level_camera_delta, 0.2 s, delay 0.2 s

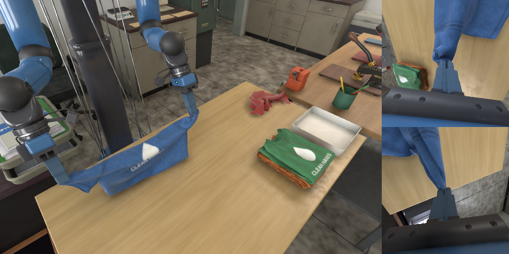R -321 461 326, 28 91 -32, 60 -42 -68, 2. L 6 462 614, 29 90 -32, -46 42 78, 3. Base. Camera 650, 0 66 75, 100 0 0

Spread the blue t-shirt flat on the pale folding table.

R502502498500500500501 L503502498501500501497 B555507501
